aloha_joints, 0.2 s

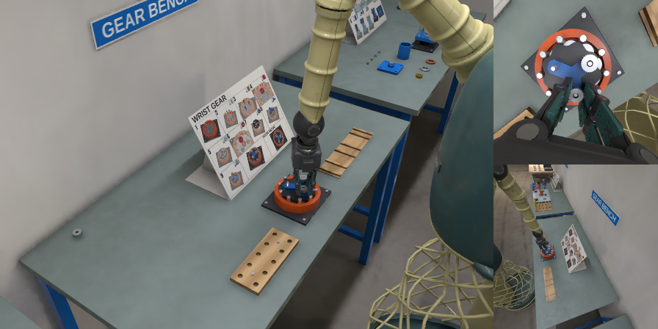R joints 137 -8 11 130 -14 -7 103, 528 -112 84, -1 0 -100, -97 -25 1, 22. Torso joints 737. Base. Camera 456 971 1019, 18 -76 -62, -98 -22 -1
[2.396, -0.136, 0.188, 2.274, -0.250, -0.127, 1.795, 0.19, 0.737, 0.000, 0.000, 0.000]

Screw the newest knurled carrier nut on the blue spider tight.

[2.398, -0.149, 0.178, 2.274, -0.095, -0.124, 1.931, 0.00, 0.737, 0.000, 0.000, 0.000]
